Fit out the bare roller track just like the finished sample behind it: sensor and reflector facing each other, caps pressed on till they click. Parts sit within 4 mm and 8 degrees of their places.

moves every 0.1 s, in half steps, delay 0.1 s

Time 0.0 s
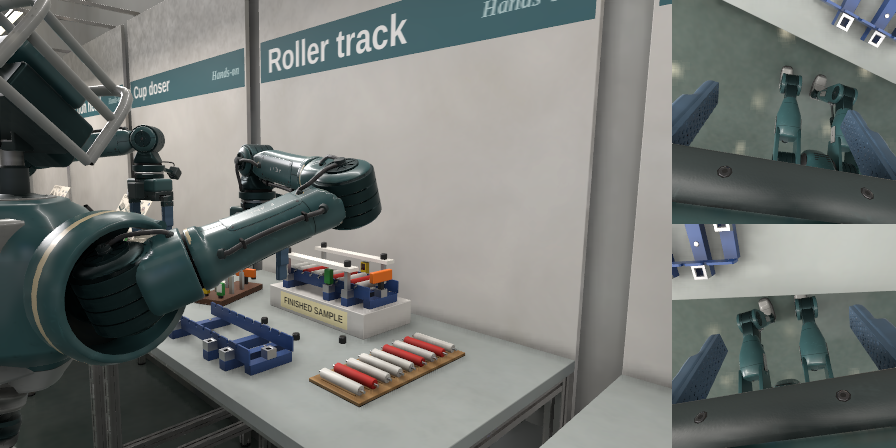C508 R463556482499600500580500440110e504512421 L394544527499600500580501441110e320501522

hold
B504501505
B515505517
B529511534
B542517549
B551521561
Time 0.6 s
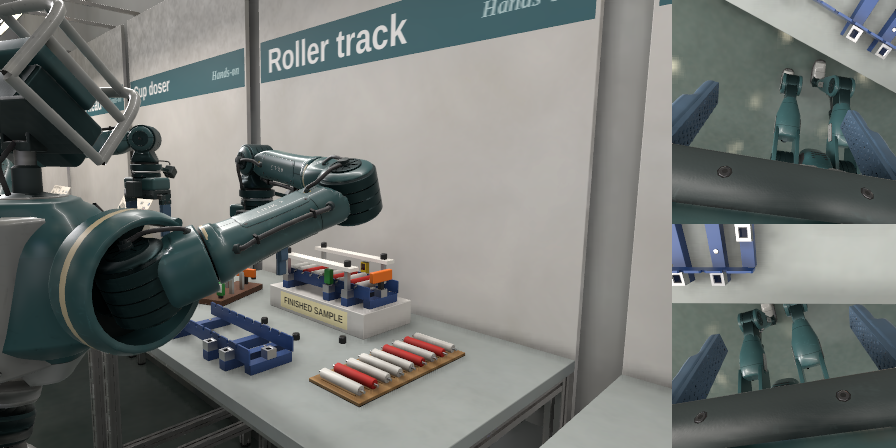C508 R460556499499600500585501448110e506512442 L388544538499600501585501448110e314501527

B555522566
B555522565
B550520558
B541516548
B528511534
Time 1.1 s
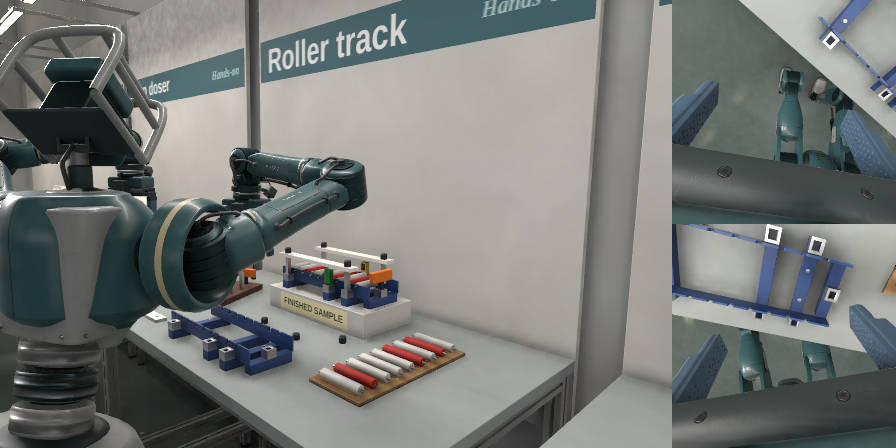C508 R446556540500600499594500466110e504512488 L368544563499600500594501466110e300501536

B513505517
hold
hold
hold
hold
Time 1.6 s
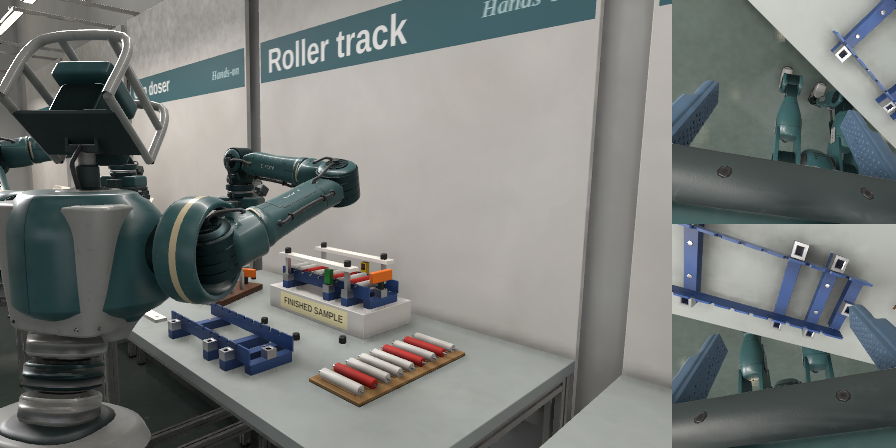C508 R443556547500600499595500470110e501512502 L363544567499600500595501470110e295501538

hold
hold
R504492495500504500460 L485496501500496500500
R510488489500512500460 L467492503500492500500
R523498478500522500460 L446486504500486500500
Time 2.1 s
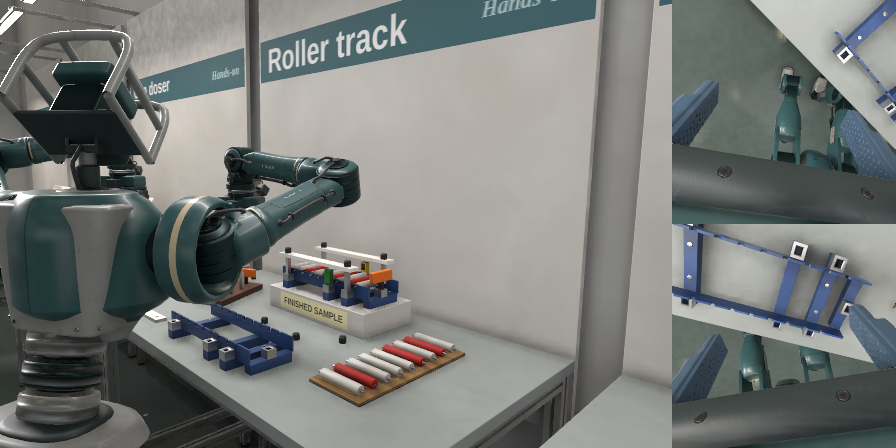C508 R443555547500600499595500468105e502512502 L361543567499600500596501472110e294501538

R533514467500532500460 L431482503500482500500
R541526464500538500460 L424480505500478500500
R541532462500540500460 L421480506500478500500
R541534462500540500460 L421480506500480500500e463522468
R539534461500540500466 L424480505500480500500e468520470
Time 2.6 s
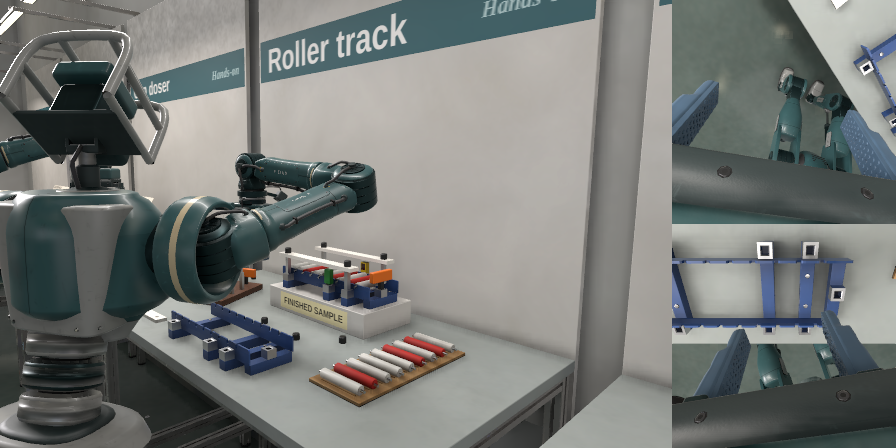C508 R452560538500600500581500441060e510514493 L343539569500600500599500489110e283507531

R541532462500540500500 L439484504500484500500e478516479
R541532462498540499500 L456490503499488502500
R541534462498538499500 L478496503499494502500
R542534460500538500500 L493498502
R542532460500540500500
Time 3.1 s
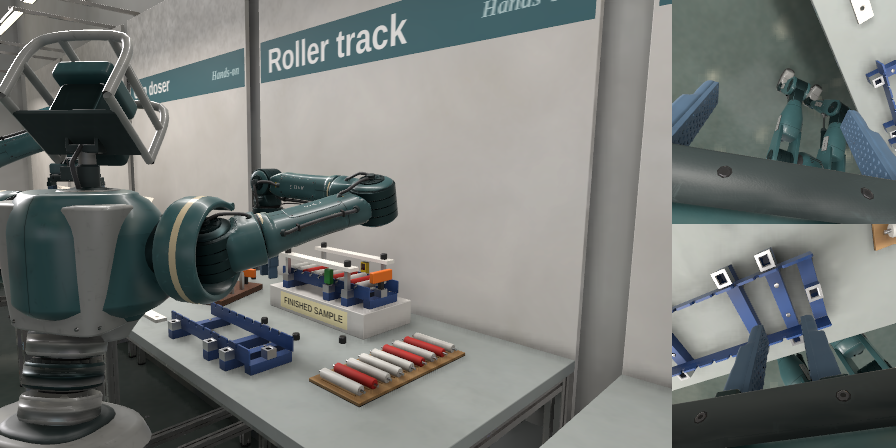C508 R463569528500600500555500416031e518519480 L331535570500600500600500500110e278511526

R541532462500540500500
R539534461500540500500
R539534461500540500500e517520436
R541532462500540500500
R541532462500540500500
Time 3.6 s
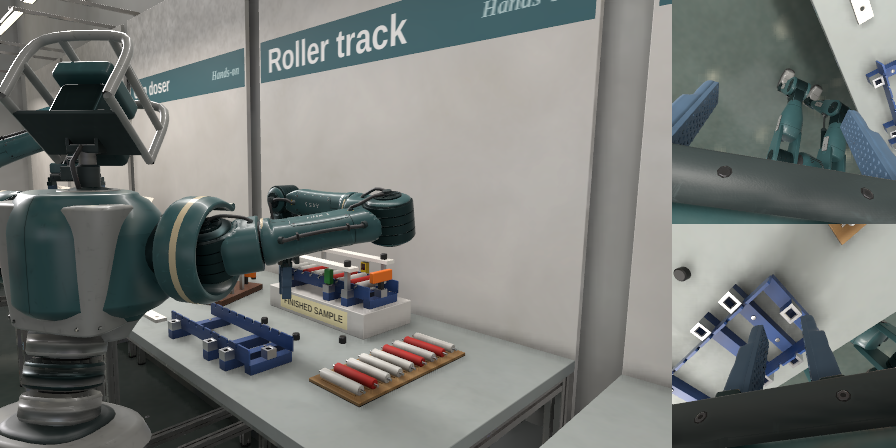C508 R473578517499600500521500402031e524526464 L331535570500600500600500500110e278511526

R540534459498540499500
R541534462498538499500
R541532462500538500500
R541532462500540500500
R541534462500540500500
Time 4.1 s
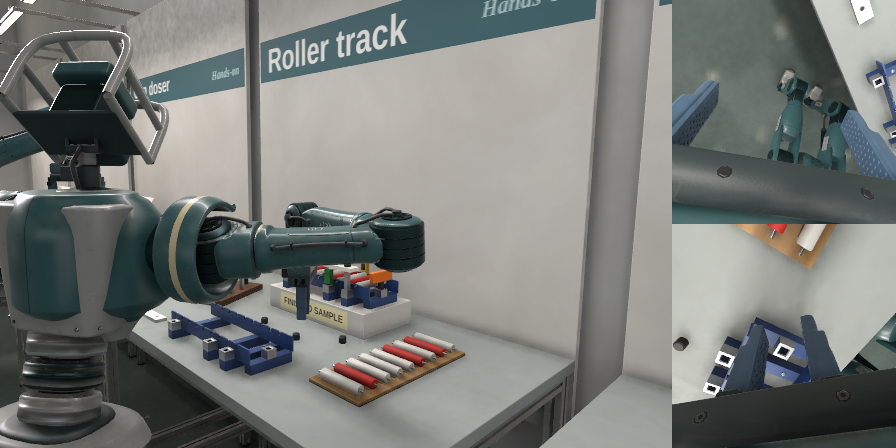C508 R484586507499600500485500401031e526533447 L331535570500600500600500500110e278511526

R541534462500540500500
R539534461500540500500
R539532461498540499500
R541532462498540499500
R541534462500540500500
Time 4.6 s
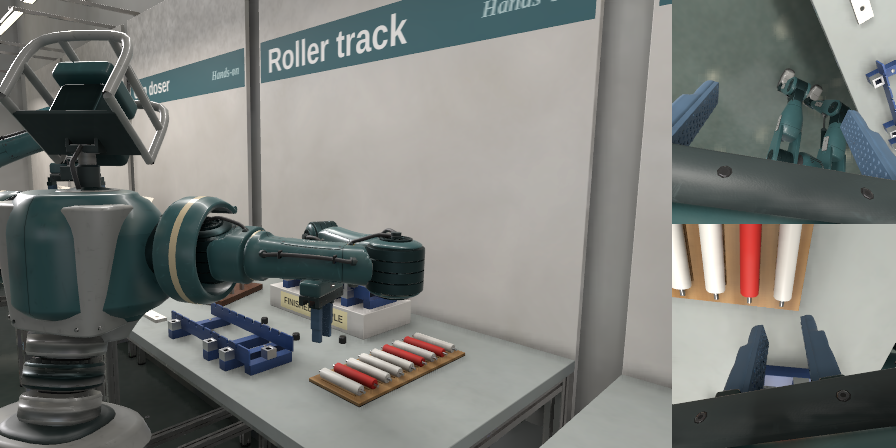C508 R495596496499600499448499415031e521540426 L331535570500600500600500500110e278511526

R539536461500538500500
R536538464500536500500e475516451
R528538474500526500500e481514464
R517532487501516498500e490510481
R506520494e497500497
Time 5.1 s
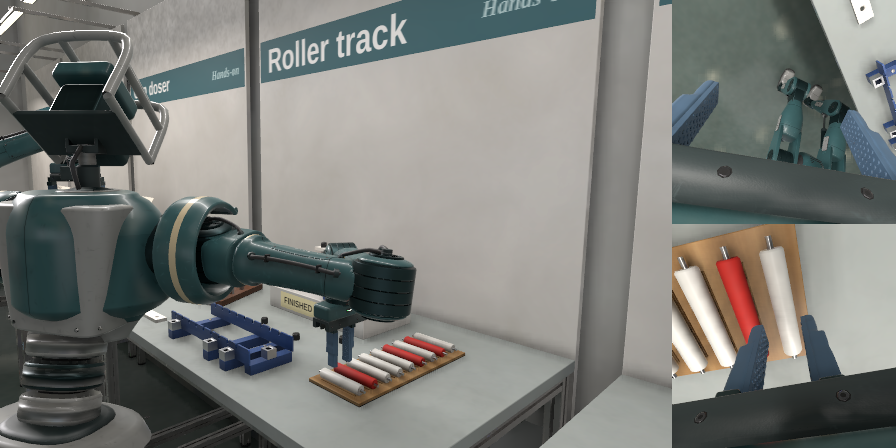C508 R503605488499600500427499432031e516544415 L331535570500600500600500500110e278511526

Re500496500
hold
hold
R498516499
R499530497499500502500
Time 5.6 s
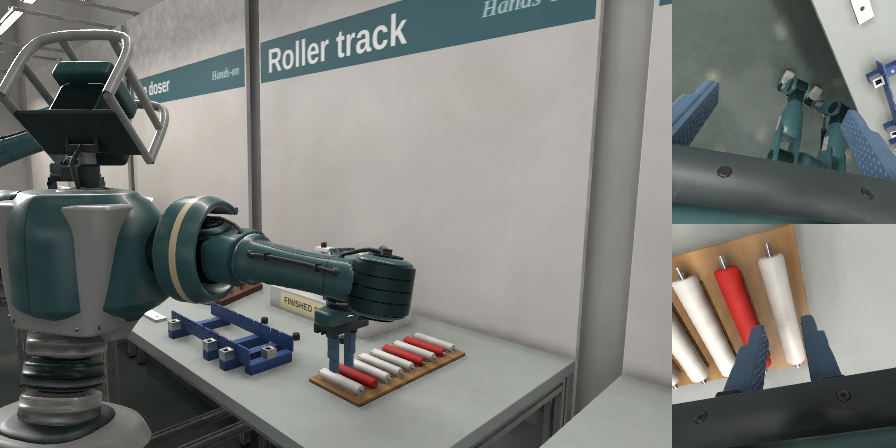C508 R503607488500600500426500432031e516543415 L331535570500600500600500500110e278511526

R499538497
R500536500
R500522500
hold
R500500500
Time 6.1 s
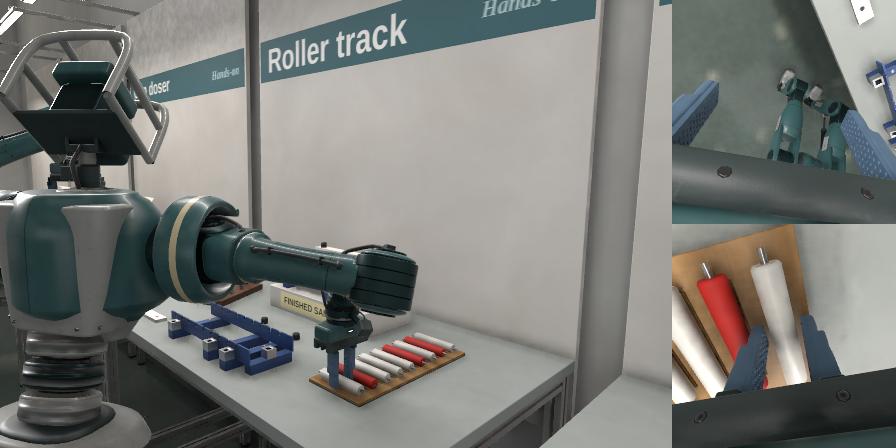C508 R503614487499600499426499432031e517542416 L331535570500600500600500500110e278511526

R500500500500500500469
hold
hold
hold
hold
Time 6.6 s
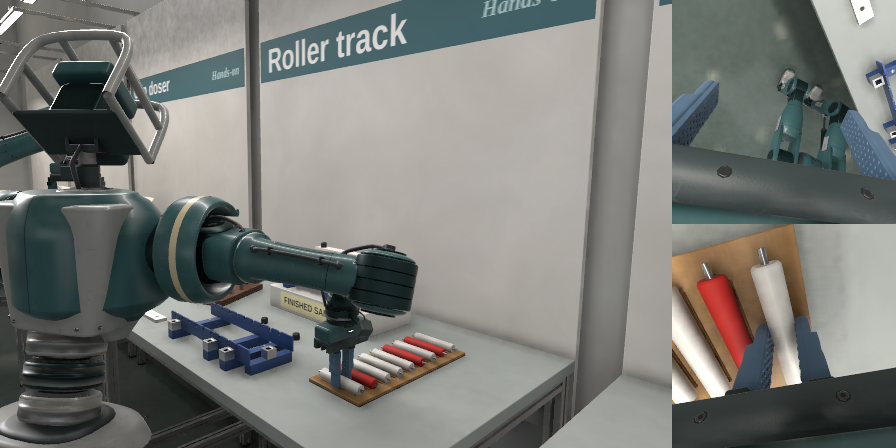C508 R503614487499600499426499432021e517542416 L331535570500600500600500500110e278511526

hold
R497482501500498500500
R494462506500496500500
R475442523500488500500
R455432541500480500500
R434442559500470500500
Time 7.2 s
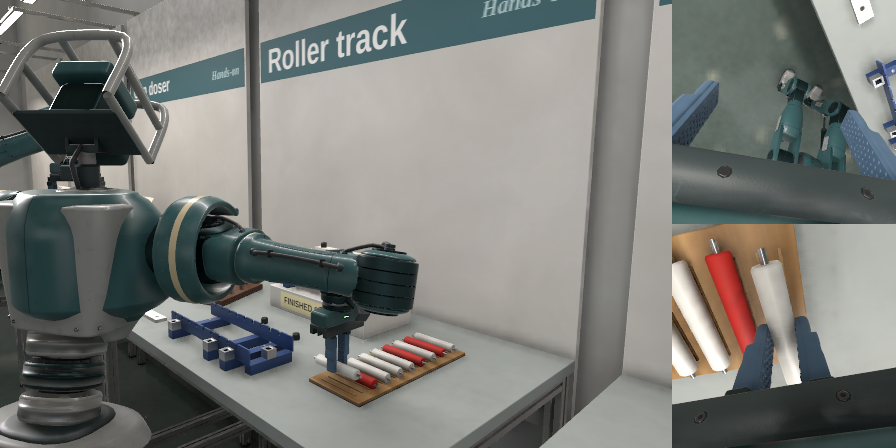C508 R499603492499600500432499427021e519541420 L331535570500600500600500500110e278511526

R421462572500464500500
R415482578500462500500
R414492580500462500500e519464647
R412496579500460500500e503460652
R411496581502460501500e487464648
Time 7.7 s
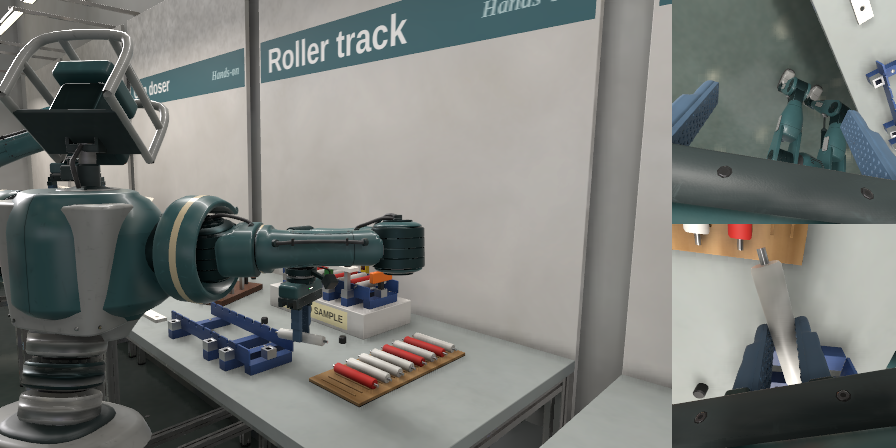C508 R477598512500600499461499408021e526533456 L331535570500600500600500500110e278511526

R411496581502460501500e473472641
R411496581501460503500e460478634
R412496579502460501500e448484626
R411496581502460501500e438488618
R411496581502460501500e434492606
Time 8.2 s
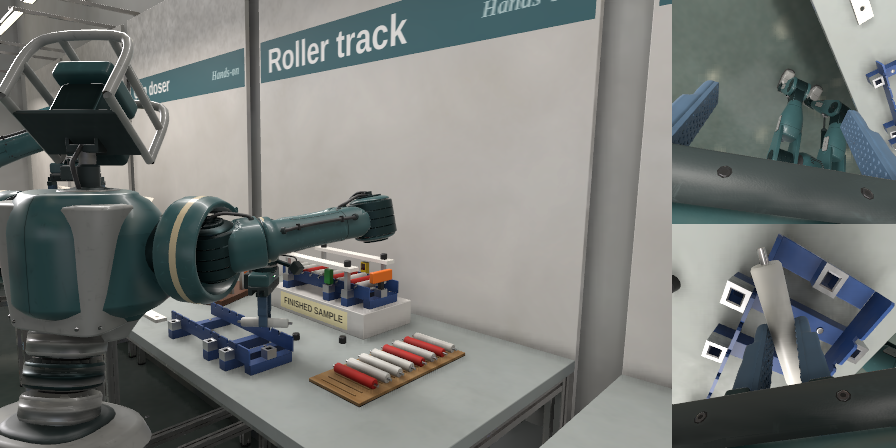C508 R454597533500600499496499400021e514527491 L331535570500600500600500500110e278511526

R413496582502460501500
R414496580502460501500
R414496580500460500500
R413496582500460500500
R413496582502460501500
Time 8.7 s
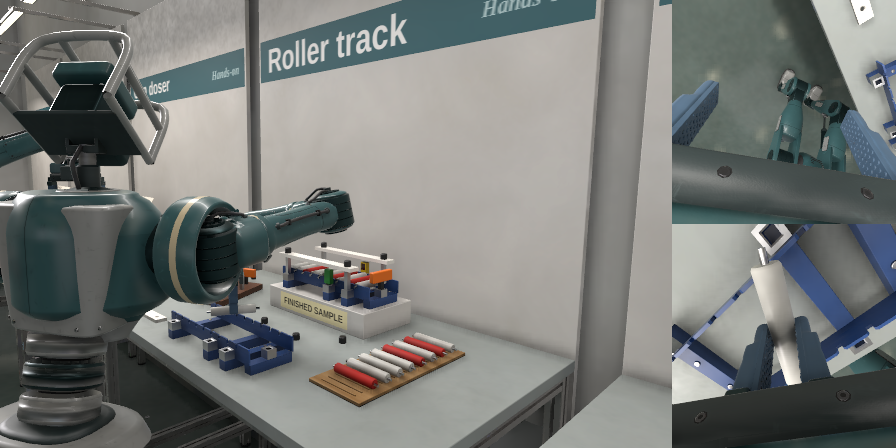C508 R434596552500600499528499404021e498527511 L331535570500600500600500500110e278511526

R413496582502460501500
R413496582502460501500
R416500580502462501500
R422502574502464501500
R444512554502474501500
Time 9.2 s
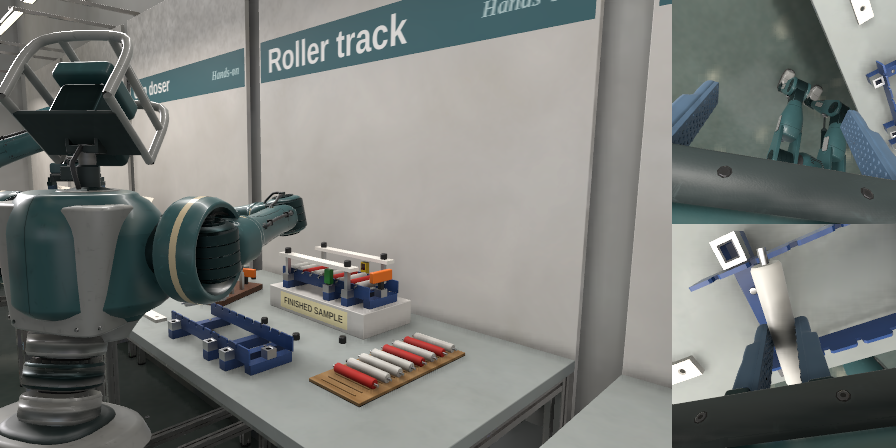C508 R409596574500600499562499422021e467532527 L331535570500600500600500500110e278511526

R469520533502484501500
R489516517
R500506506502498501500
hold
hold
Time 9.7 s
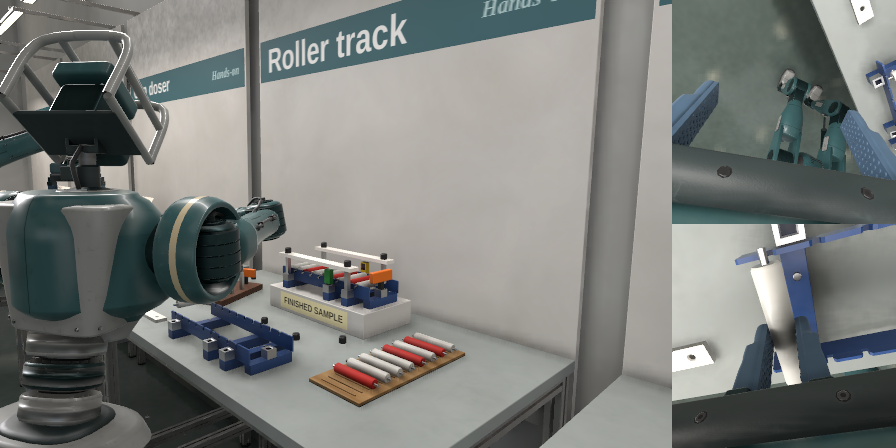C508 R404599578499600500568500427021e460534529 L331535570500600500600500500110e278511526

hold
R500500500
R500502500
R501506498
R501510498
R501510498
R500510500
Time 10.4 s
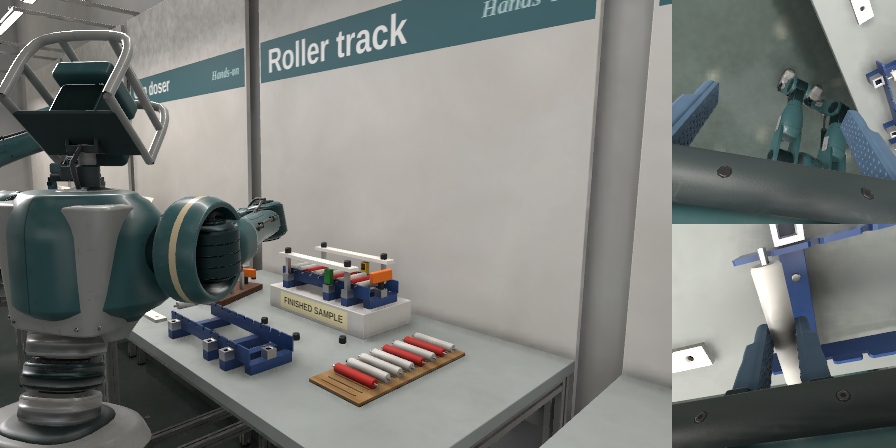C508 R405600578499600500568500426021e461535529 L331535570500600500600500500110e278511526

R500510500
R500512500
R500512500
R500510500
R500510500
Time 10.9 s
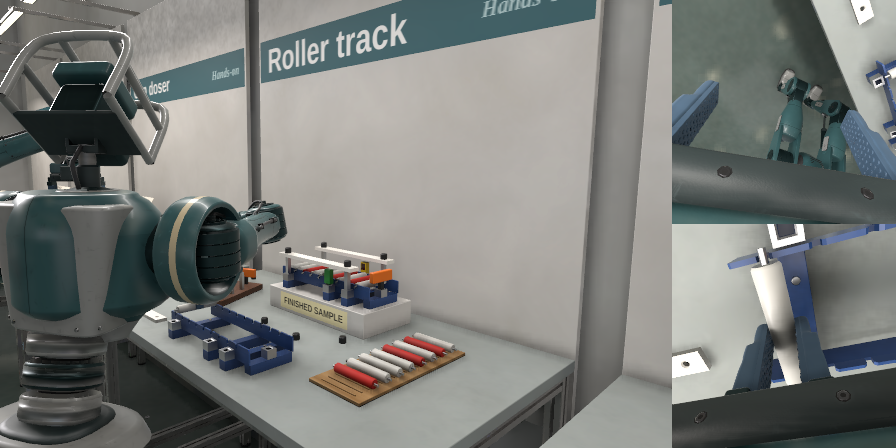C508 R405603578499600500568500426021e460537529 L331535570500600500600500500110e278511526

R500510500
R500510500
R500510500
R500510500
R500508500
